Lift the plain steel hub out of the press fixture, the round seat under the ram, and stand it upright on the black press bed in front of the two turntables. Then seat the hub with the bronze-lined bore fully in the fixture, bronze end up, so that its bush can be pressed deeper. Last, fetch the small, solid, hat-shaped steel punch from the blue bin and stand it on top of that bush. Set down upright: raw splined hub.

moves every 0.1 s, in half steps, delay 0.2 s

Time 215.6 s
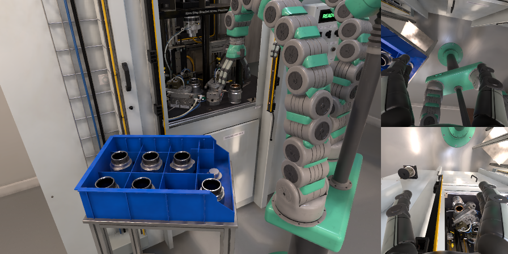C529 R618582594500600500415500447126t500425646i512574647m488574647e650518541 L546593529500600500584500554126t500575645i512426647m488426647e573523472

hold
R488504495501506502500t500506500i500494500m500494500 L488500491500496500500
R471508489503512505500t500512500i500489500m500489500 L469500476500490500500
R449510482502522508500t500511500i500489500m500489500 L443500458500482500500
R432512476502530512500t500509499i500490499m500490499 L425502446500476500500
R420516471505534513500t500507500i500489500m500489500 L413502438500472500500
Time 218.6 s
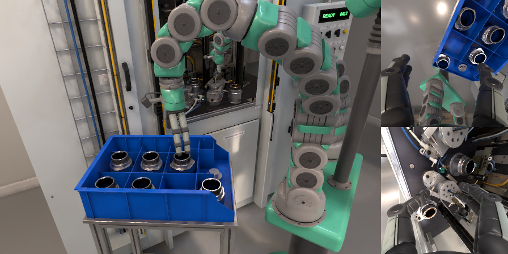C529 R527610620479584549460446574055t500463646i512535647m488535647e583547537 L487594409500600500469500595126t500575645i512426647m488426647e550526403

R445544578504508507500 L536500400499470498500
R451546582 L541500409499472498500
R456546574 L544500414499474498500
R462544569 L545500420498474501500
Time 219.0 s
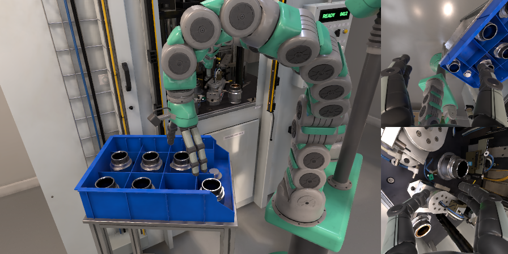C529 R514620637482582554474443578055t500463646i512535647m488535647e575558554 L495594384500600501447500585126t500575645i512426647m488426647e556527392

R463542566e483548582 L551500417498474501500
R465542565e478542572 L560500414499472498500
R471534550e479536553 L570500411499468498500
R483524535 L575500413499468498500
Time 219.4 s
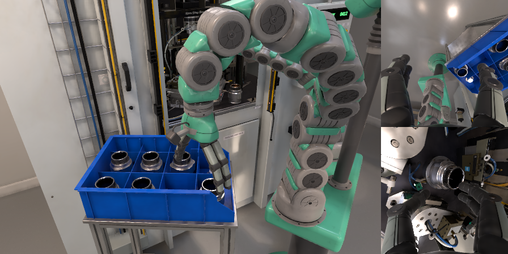C529 R506629650482582554474443578055t500463646i512535647m488535647e572569574 L505594367499600500432499573126t500575645i512426647m488426647e564529384

R492508518 L582502416499468498500
R498502508 L586502423499468498500e562512468
L590500428497468499500
L590498432497470499500
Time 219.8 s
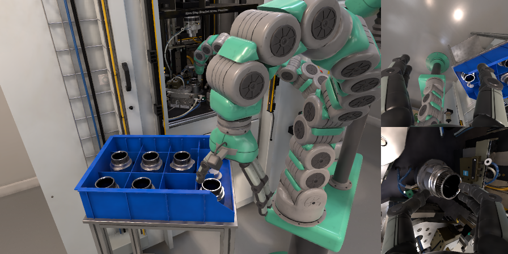C529 R503633656481582554474443578055t500463646i512535647m488535647e569576583 L519594352500600501419500558126t500575645i512426647m488426647e576530377

L587500438499470498500
R497500499 L581500444499474498500
L563500456499480498500e530500497
L544500469499486498500e515494506
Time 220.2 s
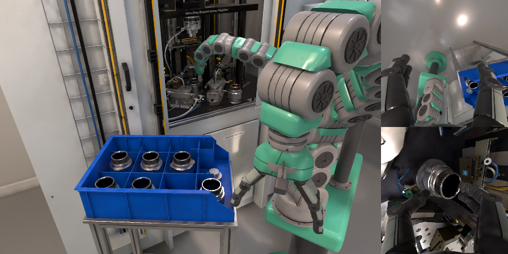C529 R503633657481582554474442578055t500463646i512535647m488535647e569575583 L540594336500600500407500536126t500575645i512426647m488426647e589532372

L524502485499492498500e504492507
hold
L500500500
hold
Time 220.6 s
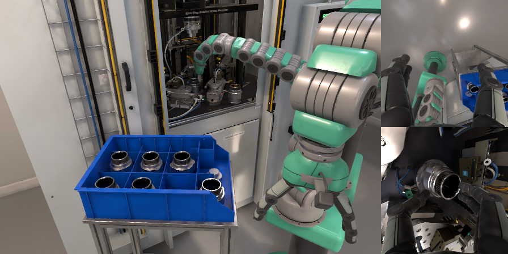C529 R503633657481582555474442577055t500463646i512535647m488535647e569576583 L548594331500600500404500528126t500575645i512426647m488426647e594532372

R500502500
R502518499
R502536499
R500540500
R502536499
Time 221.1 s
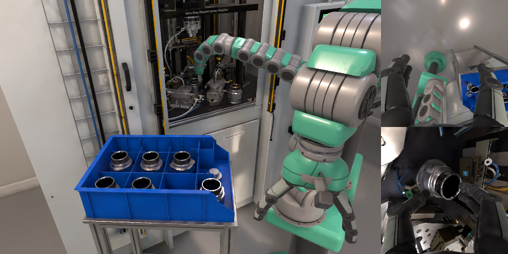C529 R503633657481582555474442577055t500463646i512535647m488535647e569576583 L548594331500600500404500528126t500575645i512426647m488426647e594532372

R502528499
R500524500
R498524501
R500524500
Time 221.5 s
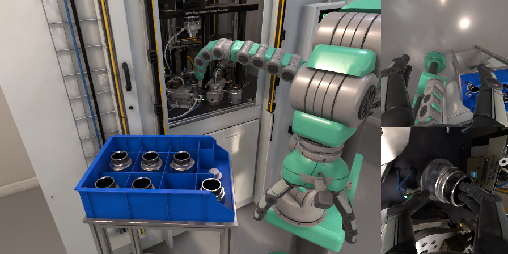C529 R503642656481582554474442578055t500463646i512535647m488535647e568578581 L548594331500600500404500528126t500575645i512426647m488426647e594532372

R502518499
hold
hold
hold
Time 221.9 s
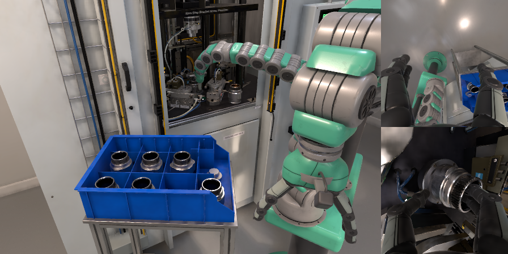C529 R503646657481582555474442577055t500463646i512535647m488535647e567580581 L548594331500600500404500528126t500575645i512426647m488426647e594532372

Rt500504500i500495500m500495500
Rt500505500
R500502500t500505500i500495500m500495500
Rt500505500i500494500m500494500
Rt500505500i500494500m500494500
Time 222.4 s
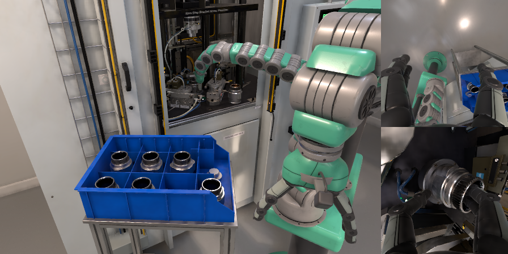C529 R503646656481582555474442577049t500466646i512532647m488532647e567580581 L548594331500600500404500528126t500575645i512426647m488426647e594532372

Rt500505500i500494500m500494500
Rt500505500i500494500m500494500
Rt500505500i500494500m500494500
Rt500505500i500494500m500494500
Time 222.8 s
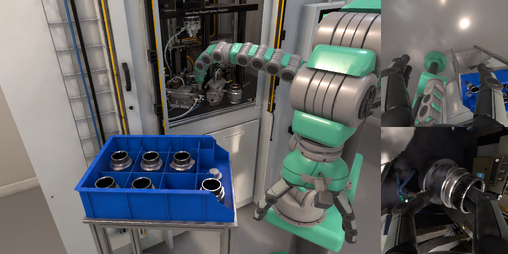C529 R503647656481582554474442578036t500472646i512525647m488525647e567580581 L548594331500600500404500528126t500575645i512426647m488426647e594532372

Rt500501500i500494500m500494500
Ri500499500m500494500
Rt500499500m500494500
Rt500505499i500496499m500497499
R499502503t500516495i500488496m500491496
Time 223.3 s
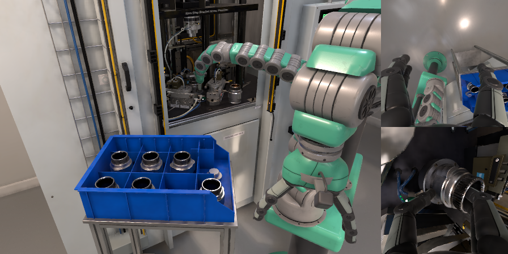C529 R503646656481582554474442578027t500474646i512520647m488518647e567580581 L548594331500600500404500528126t500575645i512426647m488426647e594532372

Rt500523492i500483494m500486494
Rt500523491i500484494m500485494
R500500504t500524490i500483493m500484493
R500502504t500526488i500482492m500482492
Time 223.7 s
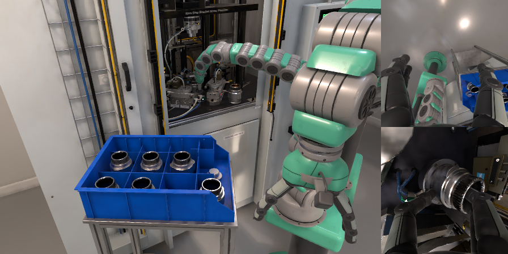C529 R503647657481582554474443578022t500476645i512517646m488516646e567580582 L548594331500600500404500528126t500575645i512426647m488426647e594532372

Rt500527488i500482492m500481492
hold
hold
R500492504
R500486504
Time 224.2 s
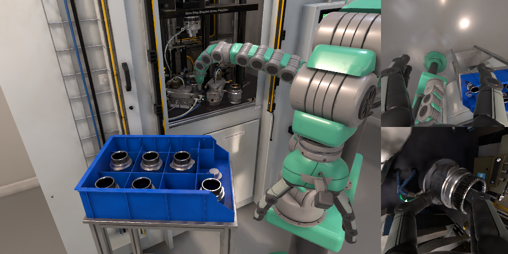C529 R503647657481582553474443578020t500478645i512515646m488515646e567581582 L548594331500600500404500528126t500575645i512426647m488426647e594532372

R499478503
R498470501
R497458499
R499446498
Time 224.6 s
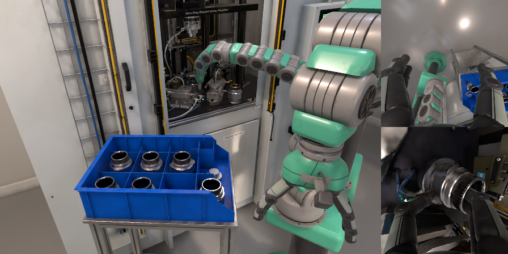C529 R503647657482583553474444579020t500477645i512515646m488515646e567581583 L548594331500600500404500528126t500575645i512426647m488426647e594532372

R502424495
R502414492
R505408484e513466486
R508406473i500482492m500481491e514460476
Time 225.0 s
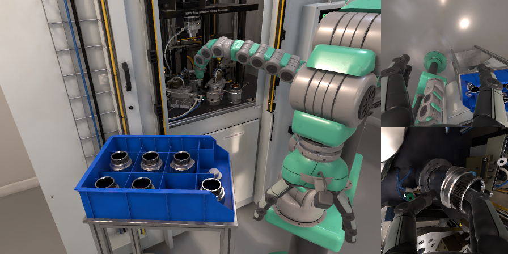C529 R503638657482583553474444579020t500477645i512514646m488515647e568577584 L548594331500600500404500528126t500575645i512426647m488426647e594532372

R518404454e519438446
R525412434
R531436424
R533468423
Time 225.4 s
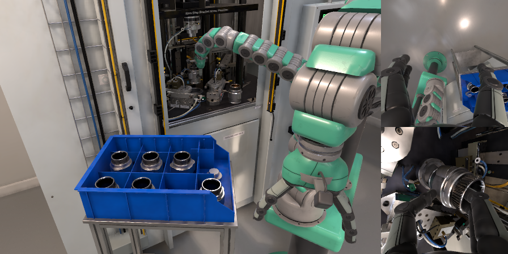C529 R505621652481583553474444579019t500477645i512514646m488515647e571569580 L548594331500600500404500528126t500575645i512426647m488426647e594532372

R534486424
R538488415
R542486411
R546488402
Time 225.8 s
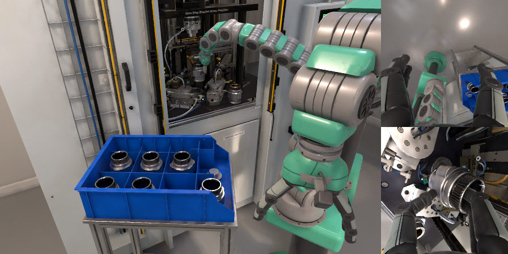C529 R512615637481582553474443578019t500477645i512513646m488514647e575556560 L548594331500600500404500528126t500575645i512426647m488426647e594532372

R546490397e521484372
R542514402e515502382
R533546418e506518403
R521574443e497530436
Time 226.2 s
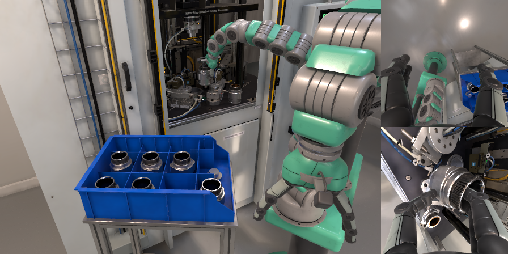C529 R521615619480582553474443578019t500478644i512513646m488515647e579551536 L548594331500600500404500528126t500575645i512426647m488426647e594532372

R511580466e489536463
R506572485e483536482
R504560491e485532490
R503538494e491522491
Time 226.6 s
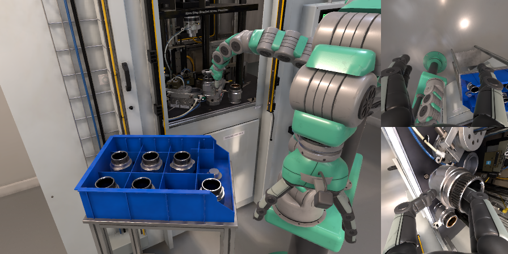C529 R526626607481582553474443578019t500478644i512514646m488515647e578556522 L548594331500600500404500528126t500575645i512426647m488426647e594532372

R503524494e494514494
R500506496e497506495
Re499502494
hold
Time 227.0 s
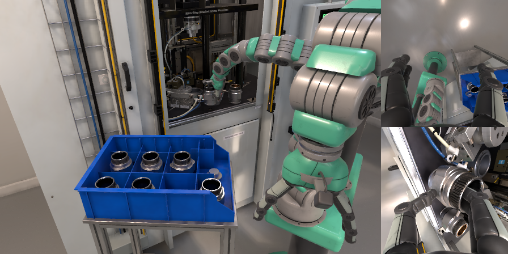C529 R526640606482583553474444579019t500478644i512514646m488515647e576561522 L548594331500600500404500528126t500575645i512426647m488426647e594532372

hold
R502500499
R501510502
R501520502
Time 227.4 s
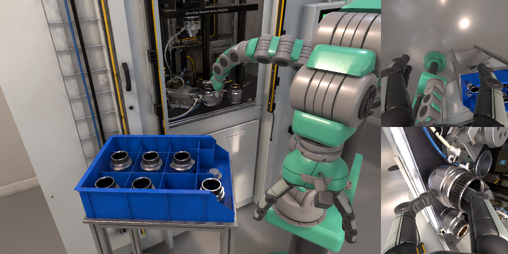C529 R526641606482583553474444579019t500478644i512514646m488515647e576562522 L548594331500600500404500528126t500575645i512426647m488426647e594532372

R502524499
R503520496
R503512496
R504504498
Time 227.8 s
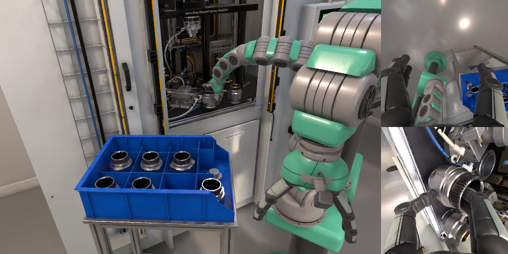C529 R526646607481583553474444578019t500478644i512514646m488515647e574564523 L548594331500600500404500528126t500575645i512426647m488426647e594532372

R502502499
hold
hold
R501492497500500500500
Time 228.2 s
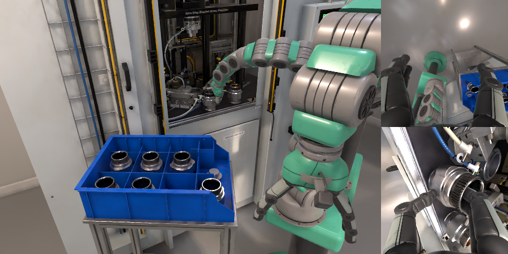C529 R527649607481583553474444578019t500478644i512514646m488515647e574565523 L548594331500600500404500528126t500575645i512426647m488426647e594532372

hold
R502492499503500501500
hold
R501492497500500500500
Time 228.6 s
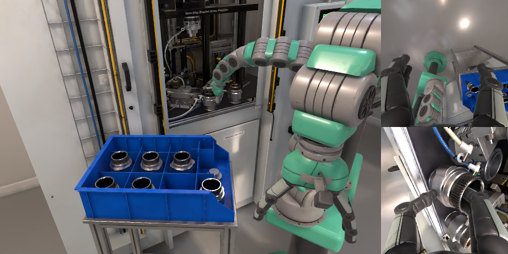C529 R527649607482584552474445579019t500478644i512514646m488515647e574565524 L548594331500600500404500528126t500575645i512426647m488426647e594532372

hold
R501492497503500501500
hold
Rt500524490i500483491m500481490
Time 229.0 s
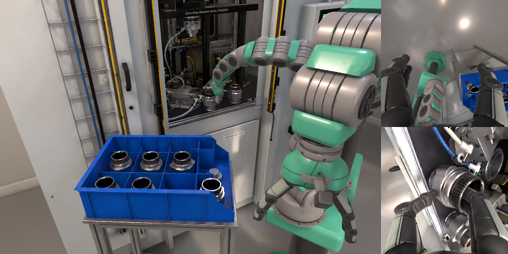C529 R527649607482584551474446580019t500478644i512514646m488515647e574564525 L548594331500600500404500528126t500575645i512426647m488426647e594532372

R500500500t500512496i500492496m500491496
Rt500499500i500501500m500501500
hold
Rt500498500i500501500m500501500
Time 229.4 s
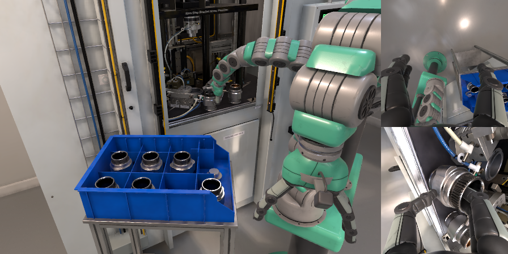C529 R527649606482584551474445580019t500478644i512514646m488515647e574565524 L548594331500600500404500528126t500575645i512426647m488426647e594532372

R500500500500500500500t500499500i500502500m500502500
Rt500497500i500503500m500503500
Rt500489501i500514499m500514499
Rt500481501i500522499m500517499
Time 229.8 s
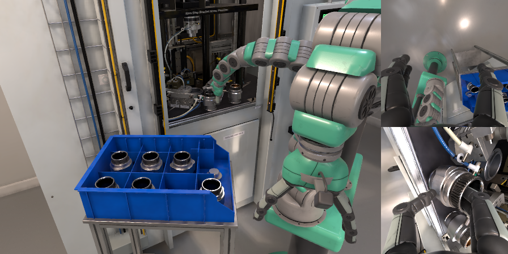C529 R527649606481583552474445579025t500476644i512517647m488518648e574565524 L548594331500600500404500528126t500575645i512426647m488426647e594532372

Rt500486501i500517499
Rt500495500i500508500
Rt500502500
Rt500504500
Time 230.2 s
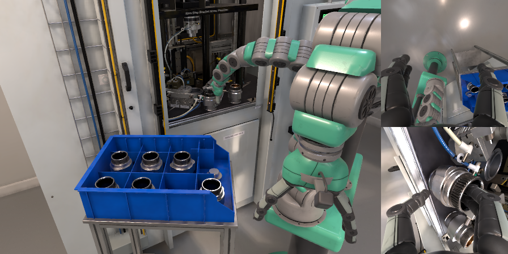C529 R527649606481584552474445579056t500460645i512535646m488533647e574565524 L548594331500600500404500528126t500575645i512426647m488426647e594532372

R500492500504500500500
R498478501507500501500
R498460501
R498444501
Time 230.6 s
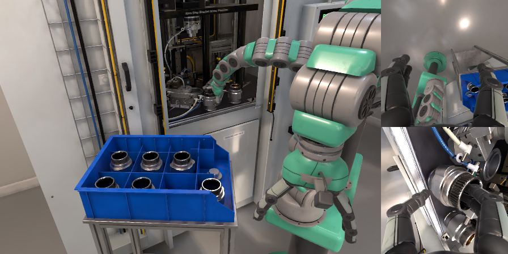C529 R527648606481582553474443578056t500463645i512536646m488536647e574565523 L548594331500600500404500528126t500575645i512426647m488426647e594532372

R503430501
R505416502
R524420514497504499500
R557444533495512498500
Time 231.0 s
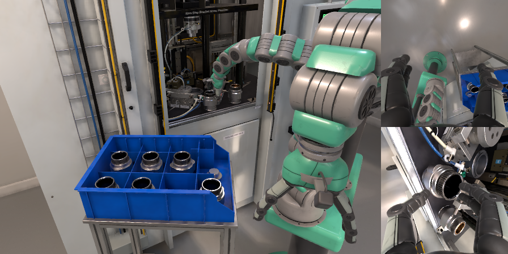C529 R527636607481582554474442578056t500463645i512536646m488536647e577560521 L548594331500600500404500528126t500575645i512426647m488426647e594532372

R582472549495520498500
R591492553492522498500
R593502554492522498500
R595508553492522498500
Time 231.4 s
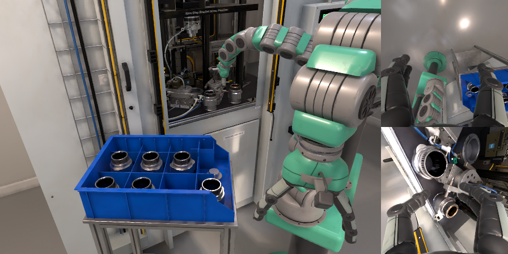C529 R536625612485583553480445581056t500463645i512536646m488536647e583552525 L548594331500600500404500528126t500575645i512426647m488426647e594532372

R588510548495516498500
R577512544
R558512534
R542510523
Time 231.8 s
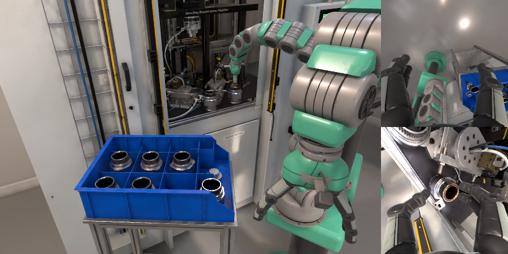C529 R556626623493586550491450586056t500463645i512536646m488536647e589549534 L548594331500600500404500528126t500575645i512426647m488426647e594532372

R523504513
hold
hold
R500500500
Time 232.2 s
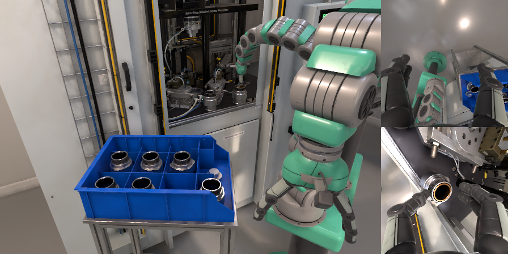C529 R565628629494586550492450586056t500463645i512536646m488536647e593547539 L548594331500600500404500528126t500575645i512426647m488426647e594532372

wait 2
R502502499
R512520493499498498500
R526536488499494498500
R529544486500492500500
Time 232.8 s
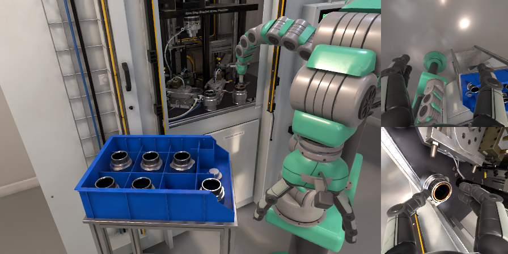C529 R566629629494586550492450586056t500463645i512536646m488536647e593547539 L548594331500600500404500528126t500575645i512426647m488426647e594532372

R527542487500494500500
R516534491
R510530497
R504528498
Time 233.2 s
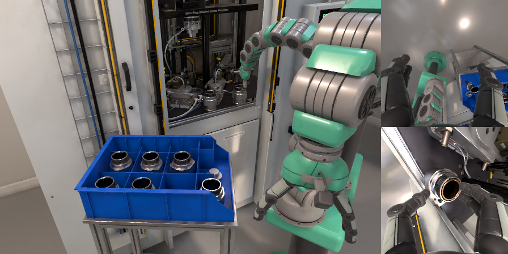C529 R570636627492586550488450586056t500463645i512536646m488536647e597548539 L548594331500600500404500528126t500575645i512426647m488426647e594532372

R502526499
R500526500
R500524500
R500516500
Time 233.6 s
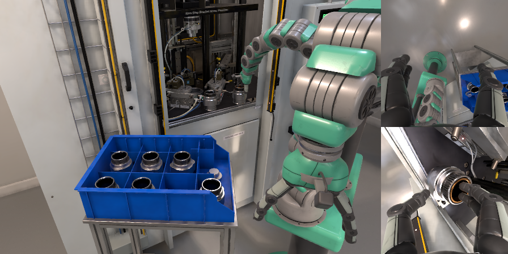C529 R572643626492587549487450586056t500463645i512536646m488536647e596550540 L548594331500600500404500528126t500575645i512426647m488426647e594532372

R500506500
hold
hold
Rt500503500i500497500m500497500
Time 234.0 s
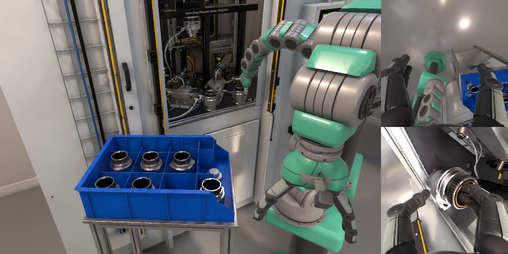C529 R572646626492586550487450586056t500463645i512536646m488536647e595552541 L548594331500600500404500528126t500575645i512426647m488426647e594532372

Rt500505500i500495500m500495500
Rt500505500i500495500m500495500
Rt500505500i500495500m500495500
Rt500505500i500495500m500495500
Rt500505500i500495500m500495500
Rt500505500i500495500m500495500
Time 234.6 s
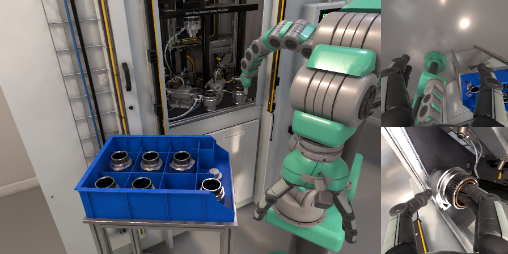C529 R572646626492587550487450586046t500468645i512531647m488531647e595552541 L548594331500600500404500528126t500575645i512426647m488426647e594532372

Rt500505500i500495500m500495500
Rt500505500i500495500m500495500
Rt500505500i500495500m500495500
Rt500499500i500495500m500495500
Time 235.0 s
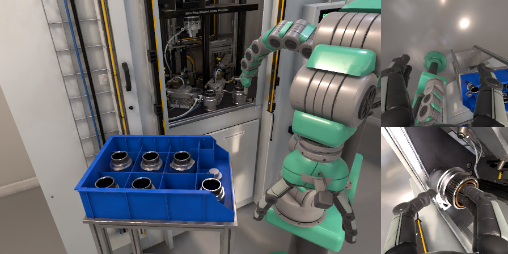C529 R572646626492587550487450586034t500474645i512525647m488525647e595552541 L548594331500600500404500528126t500575645i512426647m488426647e594532372

Rt500499500i500495500m500495500
Ri500494500m500499500
Ri500494500
R499502498i500494500
R497502499i500493499
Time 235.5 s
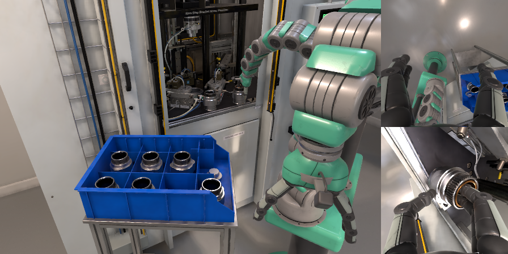C529 R572646626492587549487450586028t500475646i512520648m488521647e595552541 L548594331500600500404500528126t500575645i512426647m488426647e594532372

R498502501i500492499
Rt500505499i500493498m500495499
Rt500515495i500488495m500489496
R500502500t500523491i500482492m500483494
Rt500524490i500480491m500484494
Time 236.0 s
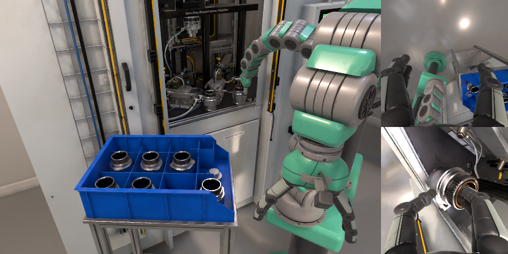C529 R572646626492587549488450586025t500475646i512517648m488519647e595552541 L548594331500600500404500528126t500575645i512426647m488426647e594532372

hold
R498500501
hold
hold
